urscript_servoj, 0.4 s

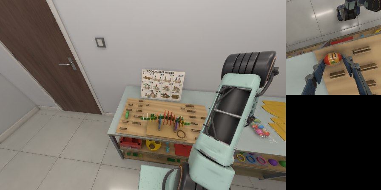R joints 20 45 -31 112 41 34 102, 346 -323 49, 1 -1 -100, 2 100 -1, 56. Torso joints 353. Base. Camera 2 145 735, 73 9 -68, 12 -99 0
servoj([0.3566, 0.7774, -0.5425, 1.9634, 0.7086, 0.5883, 1.7799])
rq_move(151)
set_torso([0.353])
set_base([0.000, 0.000, 0.0000])

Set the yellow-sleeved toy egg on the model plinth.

servoj([0.3465, 0.7627, -0.5556, 1.9663, 0.6979, 0.6012, 1.7885])
rq_move(162)
